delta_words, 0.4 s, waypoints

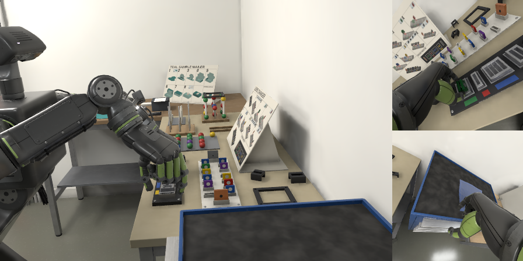R -84 317 654, 0 100 1, 94 0 -33, 36, tips 15 12 124, 15 81 125, 7 44 74, -10 40 66, -21 39 60. L -132 508 1248, 0 100 0, -100 0 -2, 14, tips 16 -26 124, 16 -66 125, 6 -45 63, -10 -43 56, -22 -42 51. Base. Camera 558, -2 29 96, 100 6 0

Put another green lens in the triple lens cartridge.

R right 0 open 1t500500500i500500500m500500499r500500500l500500500 L left 1 down 3 tipaway 0 open 8t500506500i500493500m500501501r501501501l501501501 B500500500
